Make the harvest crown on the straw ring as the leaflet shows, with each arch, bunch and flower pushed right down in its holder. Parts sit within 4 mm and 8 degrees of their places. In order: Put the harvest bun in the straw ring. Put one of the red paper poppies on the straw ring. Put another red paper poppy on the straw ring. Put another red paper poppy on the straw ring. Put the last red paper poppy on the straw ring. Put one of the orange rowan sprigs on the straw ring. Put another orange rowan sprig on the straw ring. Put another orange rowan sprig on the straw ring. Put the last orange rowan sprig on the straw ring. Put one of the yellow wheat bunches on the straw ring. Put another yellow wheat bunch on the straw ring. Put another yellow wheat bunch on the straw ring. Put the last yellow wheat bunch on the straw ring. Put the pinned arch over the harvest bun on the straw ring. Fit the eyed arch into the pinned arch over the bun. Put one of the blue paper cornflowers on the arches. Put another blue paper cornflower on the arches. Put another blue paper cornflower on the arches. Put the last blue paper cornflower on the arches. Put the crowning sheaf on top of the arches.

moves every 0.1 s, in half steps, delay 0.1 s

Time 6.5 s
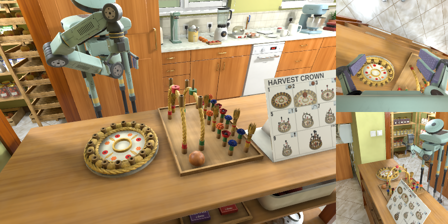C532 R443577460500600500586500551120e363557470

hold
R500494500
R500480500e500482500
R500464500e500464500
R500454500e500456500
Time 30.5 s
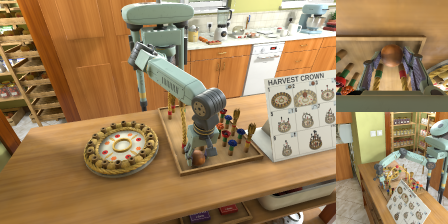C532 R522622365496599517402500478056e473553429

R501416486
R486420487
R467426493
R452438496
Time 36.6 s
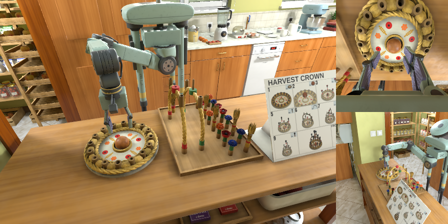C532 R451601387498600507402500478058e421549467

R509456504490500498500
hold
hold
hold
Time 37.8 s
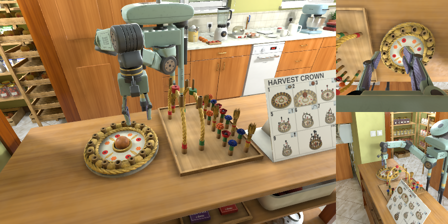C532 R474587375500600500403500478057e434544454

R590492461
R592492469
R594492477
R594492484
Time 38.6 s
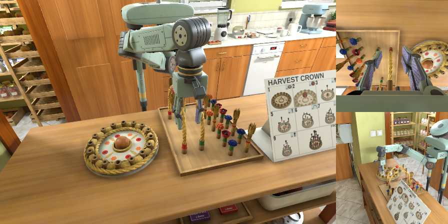C532 R515584365500600501403500477052e463544436

R597502526
R590504525
R588510533
R584520544e526520484
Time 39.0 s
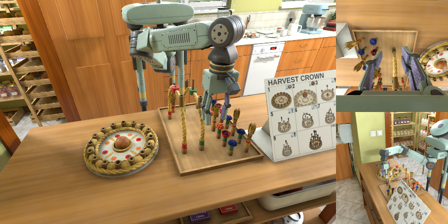C532 R536584371499600501403500477049e474543433

R560534554
R535548558
R518558547
R509560529
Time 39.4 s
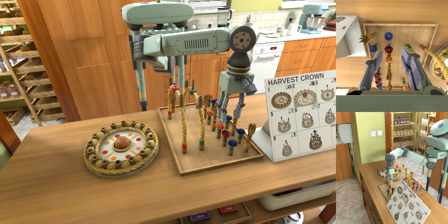C532 R550592382499600500403499477049e476546431

R505556513
R503548505
R498526501
R497508499
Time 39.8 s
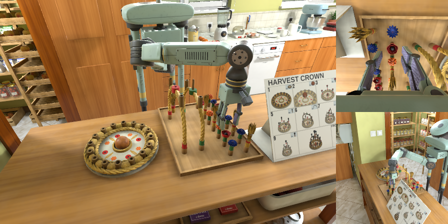C532 R552604386500600500403500477049e473550429

hold
hold
R500516500
R500532500
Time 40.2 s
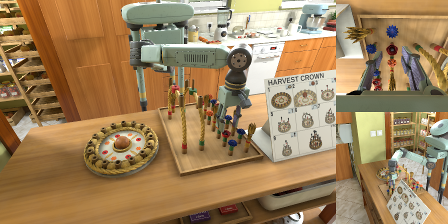C532 R551605386500600501403500477049e472551429

R500542500
R500542500
R502538499
R502528499
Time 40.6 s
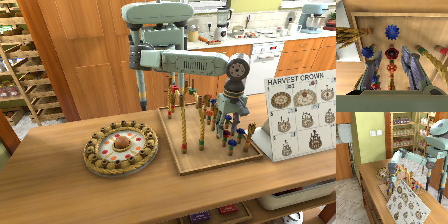C532 R551613386500600501403500477049e472554428

R502518499
hold
R500500500
hold
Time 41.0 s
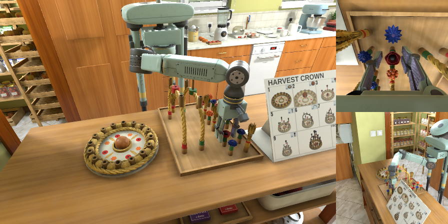C532 R552617386500600501403500477049e472556427

R500498500500500500480
hold
hold
hold
hold
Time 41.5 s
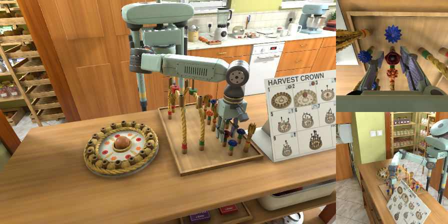C532 R552617386500600501403500477037e472556427

hold
hold
R500500500500500500496
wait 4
R500484500
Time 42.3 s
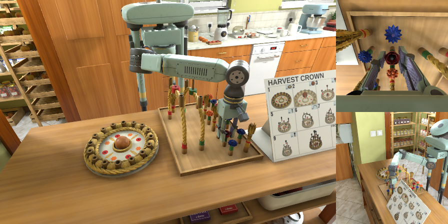C532 R552617386500600501403500477032e472556427

R499464498
R499448498
R499436498
R493424488
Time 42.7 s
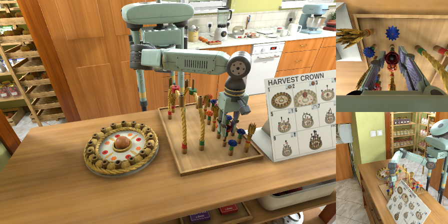C532 R551608386500600500403500477032e472553428

R485422476
R471432454
R456450437
R435470437
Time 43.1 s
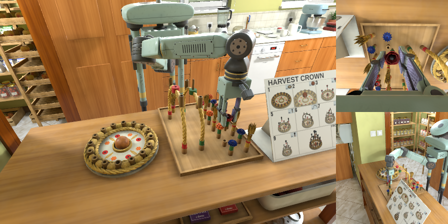C532 R547592378500600501403500477032e475547430

R420488452
R410496466
R406500475
R403500479
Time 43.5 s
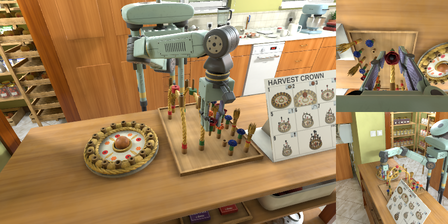C532 R529589368500600501403500477032e470547432

R399498481
R399500481
R404502481
R401506484
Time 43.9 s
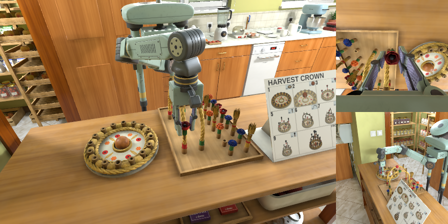C532 R507589364500600501403500477032e458548435

R401508489
R402514495
R400518499
R405518500
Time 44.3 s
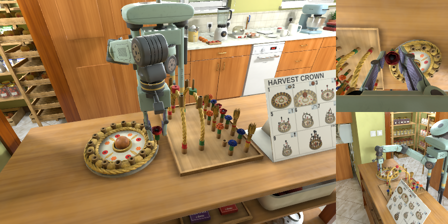C532 R485592362500600501403500477032e447550440

R410520500
R425530499
R444538500
R466544500
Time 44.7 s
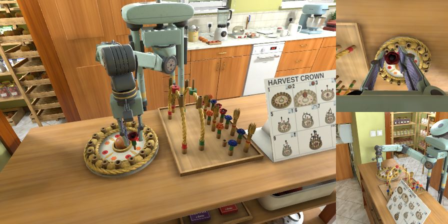C532 R467598362500600501403500477032e438553445

R484542499
R496526500
hold
R500500500
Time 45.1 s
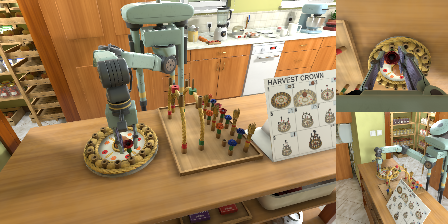C532 R463605362500600501403500477032e435557446

hold
R500502500
R500508500
R501516502
R499520503
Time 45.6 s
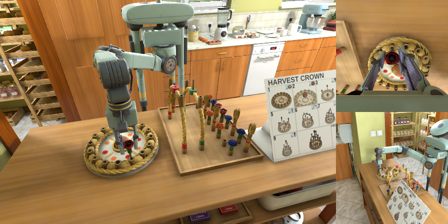C532 R463605362500600501403500477032e434557446

R498522501
R500524500
R500526500
R500518500
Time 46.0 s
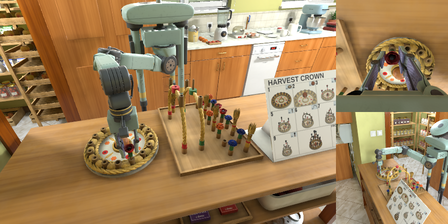C532 R463610362500600501403500477032e433559446

hold
hold
hold
R498504501
R498508501
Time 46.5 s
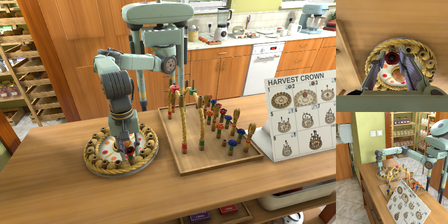C532 R463613362500600501403500477032e433560446

R499510498
R499510498
hold
hold
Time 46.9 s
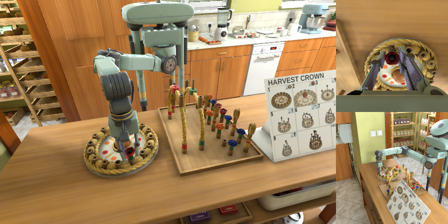C532 R463614362500600500403500477032e432561446

R500502500
R500496500
hold
R500496500
hold
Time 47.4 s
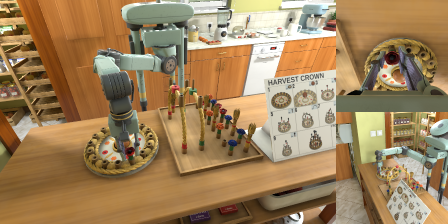C532 R463613362500600501403500477032e432561446

hold
R500486500
R500472500
R501468502
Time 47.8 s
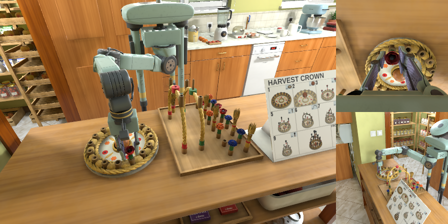C532 R463611362500600501403500477032e433560446

R503472501
R502484499
hold
R501512502
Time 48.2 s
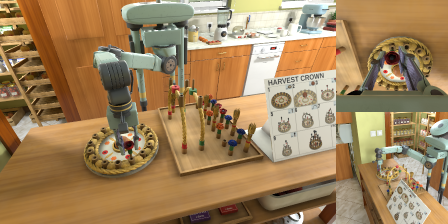C532 R463606362500600501403500477032e434558446

R502524504
R500526500
R501524497499500498500
R501522497
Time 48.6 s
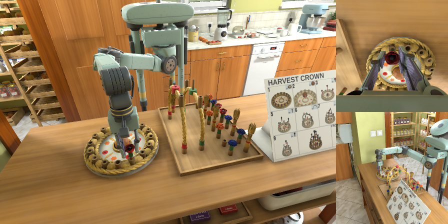C532 R463611362500600501403500477032e433559447

R500518500
R500514500
R499510503
R501512502
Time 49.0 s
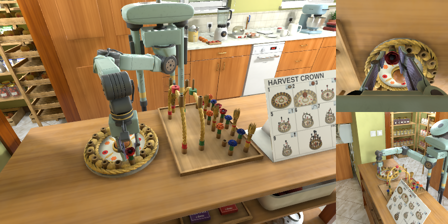C532 R463614362500600500403500477032e432561447

R501516502
hold
hold
R502510499
R502506499
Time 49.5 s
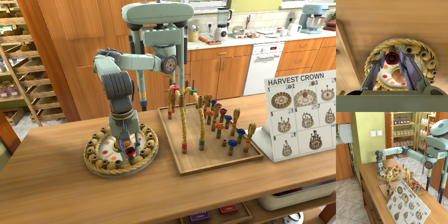C532 R463614362500600499403500477032e432561447

R501500497
R499498498
R499496498
R500496500
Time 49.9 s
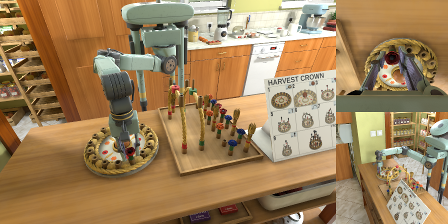C532 R463614362500600500403500477032e432561447

hold
hold
R500488500
R500476500
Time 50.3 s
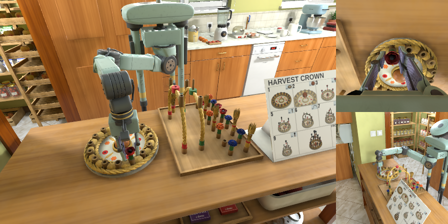C532 R463613362500600500403500477032e432561447

R500474500
R500476500
R502486499
hold
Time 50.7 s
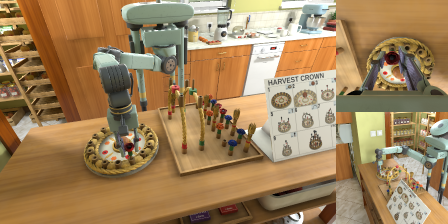C532 R463608362500600500403500477032e433558447

R500512500
R498522501
R498524501
R501524502
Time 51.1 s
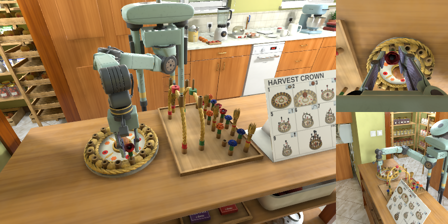C532 R463610362500600500403500477032e433559447

R501520502
R500514500
R500510500
R500510500
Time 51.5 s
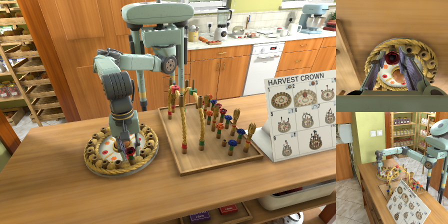C532 R463614362500600500403500477032e432561447

hold
hold
R500506500
R500502500
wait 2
R500502500500500500516
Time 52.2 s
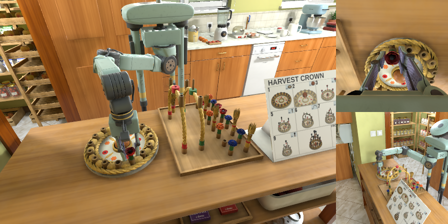C532 R463614362500600500403500477032e432561447

hold
hold
hold
hold
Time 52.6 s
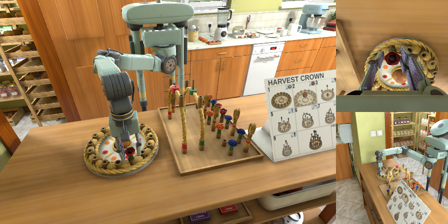C532 R463614362500600500403500477045e432561447

hold
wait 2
R498476501
R501450502
R510434502
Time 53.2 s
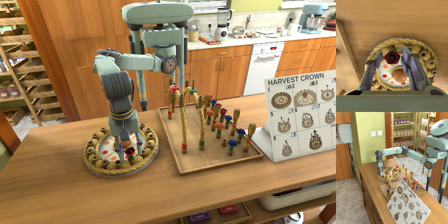C532 R463612362500600500403500477049e432560447

R522430499
R552438500
R581452500
R591462502
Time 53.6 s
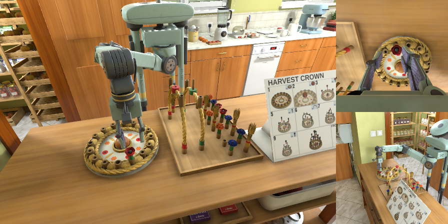C532 R469598363500600500403500477049e437553446

R594466502
R597470503
R601470503
R602476509
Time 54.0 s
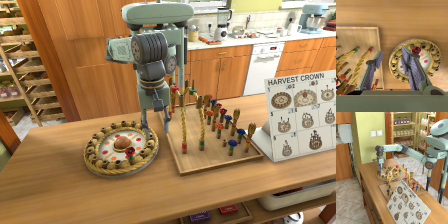C532 R490590363500600500403500477048e448549440

R599484516
R596492519
R593498521
R595502522
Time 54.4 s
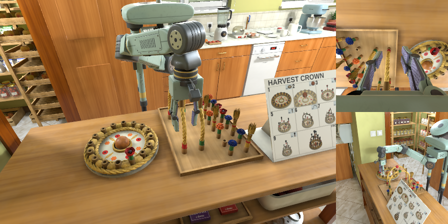C532 R512586366500600500403500477049e459546436

R596502524
R592500533
R589500544
R577500556
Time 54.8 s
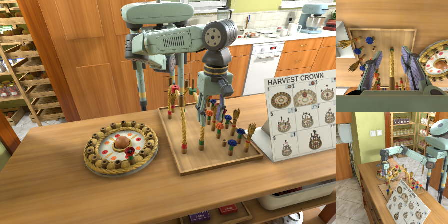C532 R533586372500600500403500477048e469545433

R567500571e513498500
R550500582e497514495
R540500592
R530500591
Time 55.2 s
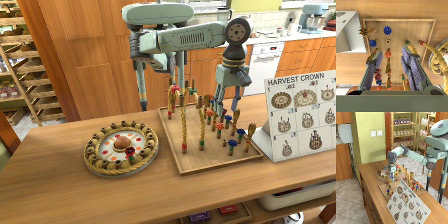C532 R548586388500600500403500477048e472545432

R528504596e488496504
R528506596e495518491
R528508596
R522526584e502510495
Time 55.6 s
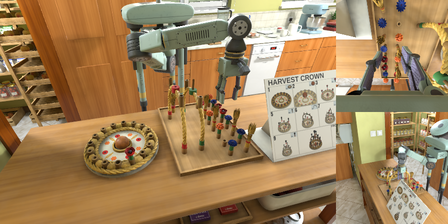C532 R555587409500600499403500477049e470545433

R516546573
R511572551
R509586529
R507586512
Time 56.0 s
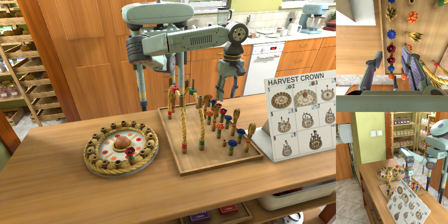C532 R559596424500600499403500477049e470548431

R506576503
R502562499
R499546498
R497526499
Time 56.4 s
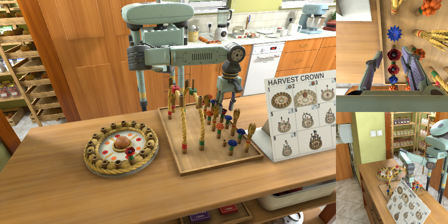C532 R560614426500600500403500477049e470555429

hold
hold
R499500498
hold
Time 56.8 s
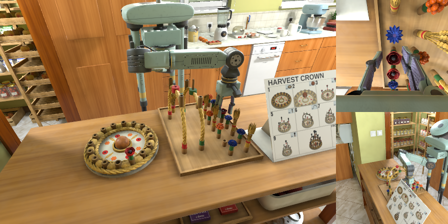C532 R560617426500600500403500477049e469556428

R494500501
R489500501500500500481
R491500500
hold
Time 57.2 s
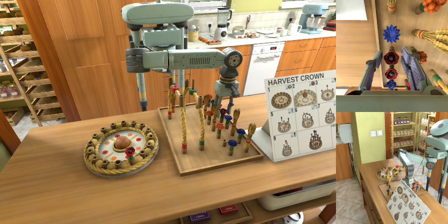C532 R558617426500600500403500477048e468556428

hold
hold
hold
hold
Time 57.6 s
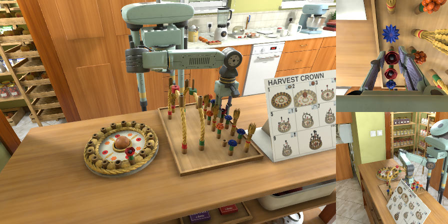C532 R558617426500600500403500477032e468556429

R500500500500500500496
hold
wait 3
R500484500
R500466500
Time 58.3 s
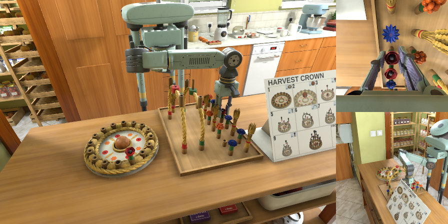C532 R558617426500600500403500477032e468556429

R501450502
R499438503
R489428501e495476512
R475420500
